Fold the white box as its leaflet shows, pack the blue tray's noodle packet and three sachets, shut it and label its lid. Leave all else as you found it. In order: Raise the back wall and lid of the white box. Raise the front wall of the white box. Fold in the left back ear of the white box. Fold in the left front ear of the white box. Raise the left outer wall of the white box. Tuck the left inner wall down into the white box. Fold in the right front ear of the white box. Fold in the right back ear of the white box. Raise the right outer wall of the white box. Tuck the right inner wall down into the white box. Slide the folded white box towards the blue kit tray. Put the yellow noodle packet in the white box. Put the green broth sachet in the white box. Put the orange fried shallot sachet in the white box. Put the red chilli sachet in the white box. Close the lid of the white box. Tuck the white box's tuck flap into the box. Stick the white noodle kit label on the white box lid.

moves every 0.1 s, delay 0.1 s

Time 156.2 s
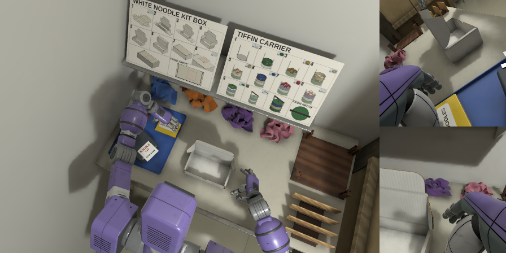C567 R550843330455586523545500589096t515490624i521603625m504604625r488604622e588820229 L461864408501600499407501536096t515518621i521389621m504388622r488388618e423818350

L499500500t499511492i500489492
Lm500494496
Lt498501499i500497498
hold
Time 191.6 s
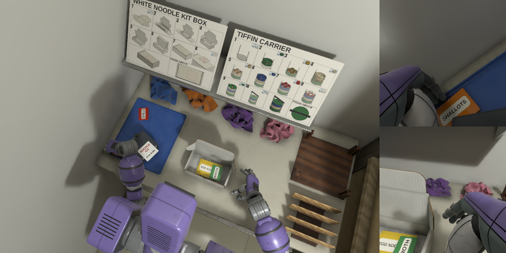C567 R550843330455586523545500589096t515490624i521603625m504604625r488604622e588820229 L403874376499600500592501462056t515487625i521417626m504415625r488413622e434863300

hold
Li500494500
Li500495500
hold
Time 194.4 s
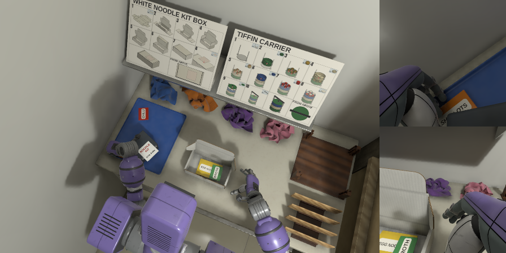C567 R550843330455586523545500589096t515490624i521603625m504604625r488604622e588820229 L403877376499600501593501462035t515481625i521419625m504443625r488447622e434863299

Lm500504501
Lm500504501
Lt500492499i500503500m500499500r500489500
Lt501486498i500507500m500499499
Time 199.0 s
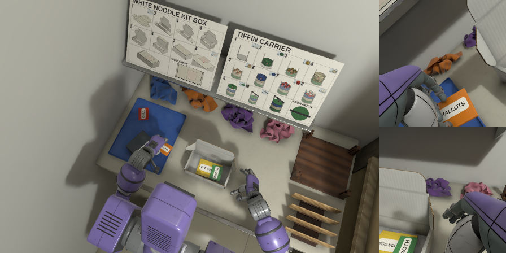C567 R550842330455586523545500589096t515490624i521603625m504604625r488604622e588820229 L461851372503598518447517417021t514471623i522420626m504450623r488438622e412860304

L531501480499532505500
L531501480499532505500
L532500480499531505500e511494519
L539501479498528505500
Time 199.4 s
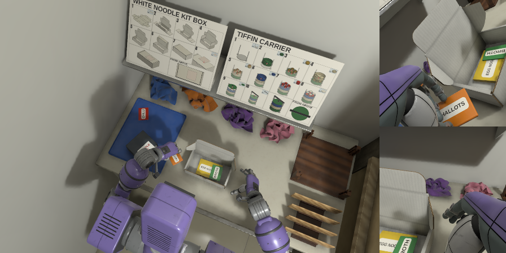C567 R550843330455586523545500589096t515490624i521603625m504604625r488604622e588820229 L473852364502599517417511446021t514471623i522420626m504450623r488438622e412857311

L546502477497526504500
L551503478496525503500
L552504484496524503500
L550511500499523502500e537490516
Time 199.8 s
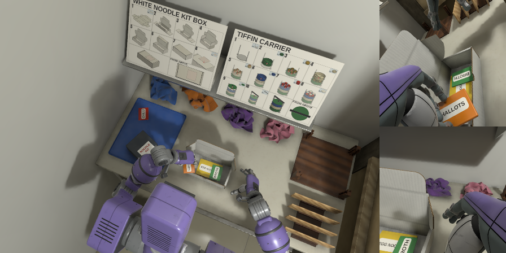C567 R550843330455586523545500589096t515490624i521603625m504604625r488604622e588820229 L495853353501599512401503489021t514471623i522420626m504450623r488438622e423854320

L543520515502521500500e529491512
L529536518502515499500
L512546514501507499500
L503539507500503499500
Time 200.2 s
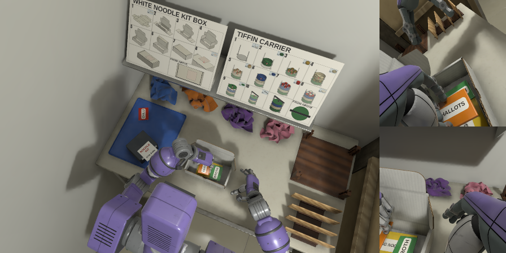C567 R550843330455586523545500589096t515490624i521603625m504604625r488604622e588820229 L513862356502599511402500519021t514471623i522420626m504450623r488438622e435851325

L500523503
L499511501
hold
hold
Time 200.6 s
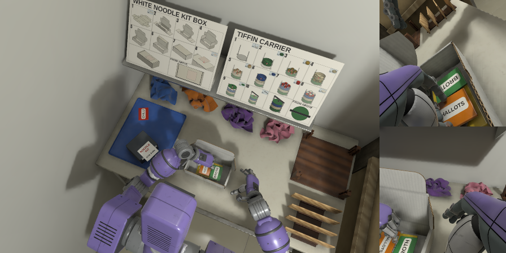C567 R550842330455586523545500589096t515490624i521603625m504604625r488604622e588820229 L514873358504599511402501522021t514471623i522420626m504450623r488438622e434853322

hold
hold
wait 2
L499501500
hold
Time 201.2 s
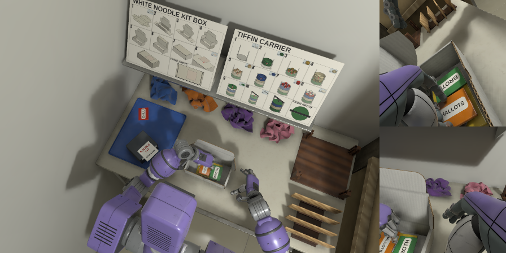C567 R550843330455586523545500589096t515490624i521603625m504604625r488604622e588820229 L514873358504599511402501522021t514471623i522420626m504450623r488438622e433853322

hold
hold
Lt502492498i499509499m500496501r500497500
Lt501504501i499503500m500484503r499488501
Lt501517502i499496500m500475503r500483501
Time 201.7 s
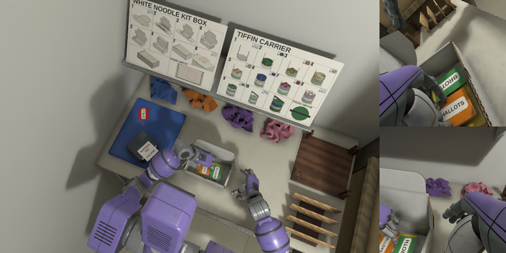C567 R550843330455586523545500589096t515490624i521603625m504604625r488604622e588820229 L513874358504599511402501522022t515471623i522420626m504448623r488437622e433853322

Lt500521501i499494500m500473501r500480500
Lt500518500i500492500r500485499
Lm500487499
Li500499500
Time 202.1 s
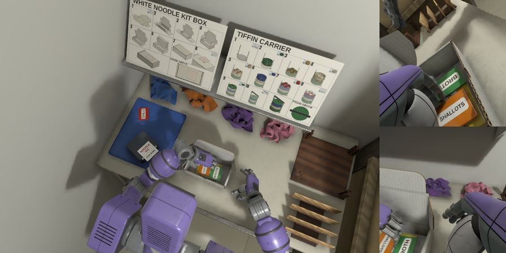C567 R550843330455586523545500589096t515490624i521603625m504604625r488604622e588820229 L513874358504599511402501522059t515491624i521414626m504419625r487415622e433853322

Lt500501500
hold
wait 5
L500489499
L500469498500499500500
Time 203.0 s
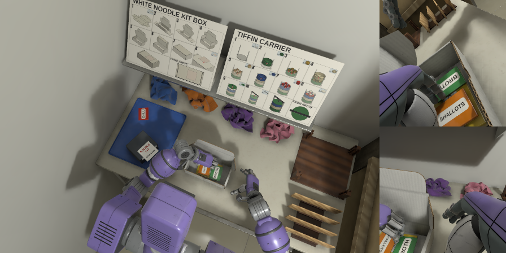C567 R550843330455586523545500589096t515490624i521603625m504604625r488604622e588820229 L513874358504599511402501522064t515493624i521414626m504414625r487413622e433853322

L495456493500496500500
L488457485499492501500
L487470485498491501500
L493487492e502501497
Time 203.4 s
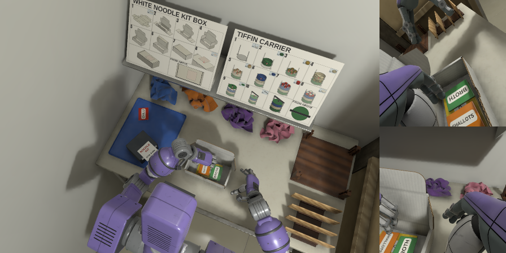C567 R550843330455586523545500589096t515490624i521603625m504604625r488604622e588820229 L511858355503599512401501515064t515493624i521414626m504414625r487413622e434851326

hold
hold
L500500500
L487498499500496500500t500505500i500494500m500494500r500495500
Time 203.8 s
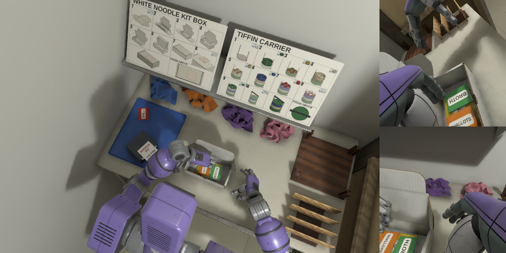C567 R550843330455586523545500589096t515490624i521603625m504604625r488604622e588820229 L509854353502599510401501511064t515493624i521414626m504414625r487413622e434851325

L465495497499488500500t500511500i500489500m500488500r500489500
L450495503499483499500t500513500i500487500m500487500r500488500e452503494
L446496513502484498500t500509500e446499494
L450498524504484498500
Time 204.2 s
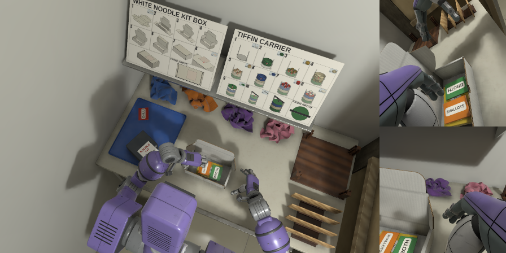C567 R550843330455586523545500589096t515490624i521603625m504604625r488604622e588820229 L499853352501600510400501499079t515500624i521406626m504406625r487405622e423852322

L455499534504481497500
L462500540503478496500
L465500545502475496500
L468500547501475496500e495500496
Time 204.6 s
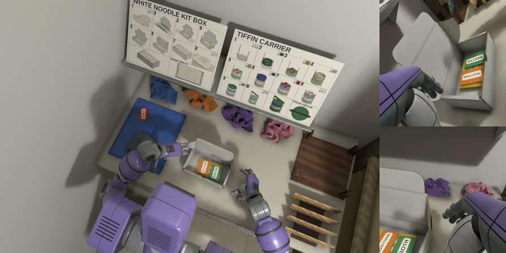C567 R550842330455586523545500589096t515490624i521603625m504604625r488604622e588820229 L476852366503599516406508468091t515506624i521400626m504400625r487400622e407852318

L469500548501474496500e500501499
L469500547502474496500e502500501
L469499547502474496500
L469500547500474496500
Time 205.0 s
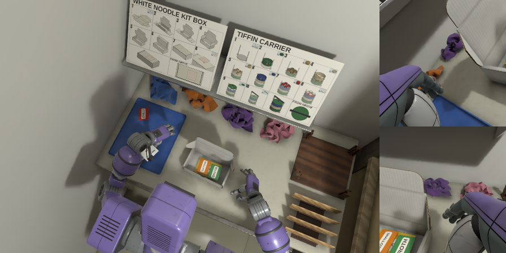C567 R550843330455586523545500589096t515490624i521603625m504604625r488604622e588820229 L462852387503598518426514435091t515506624i521400626m504400625r487400622e405852317

L470501548499473496500
L470501548497472497500
L470501548495472498500
L470501549494471498500
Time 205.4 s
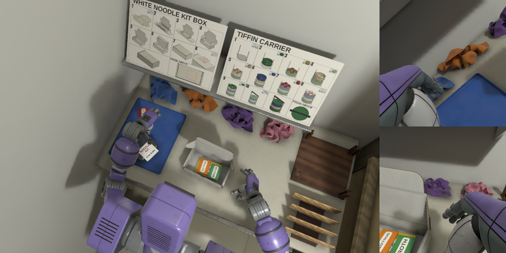C567 R550843330455586523545500589096t515490624i521603625m504604625r488604622e588820229 L449852405502598518454516413091t515506624i521400626m504400625r487400622e409849323

L470502550494470498500
L474512542493475498500
L483530528492483500500
L492531516494491501500
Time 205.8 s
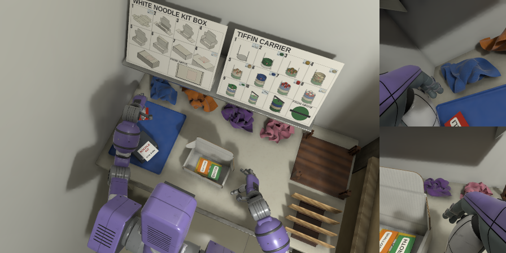C567 R550843330455586523545500589096t515490624i521603625m504604625r488604622e588820229 L434854427501600506499506400091t515506624i521400626m504400625r487400622e416840335

L498517507
L501504501500499501500
hold
L501500500
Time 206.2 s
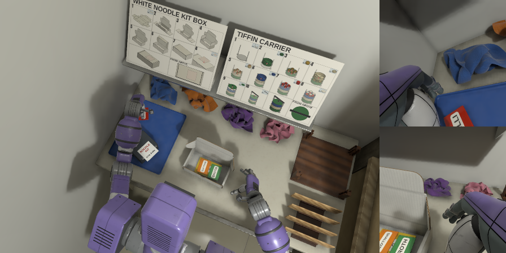C567 R550843330455586523545500589096t515490624i521603625m504604625r488604622e588820229 L431863431500600500508500400091t515506624i521400626m504400625r487400622e418838337

L500507500
L501518500
L501526499
L500528500501500500500
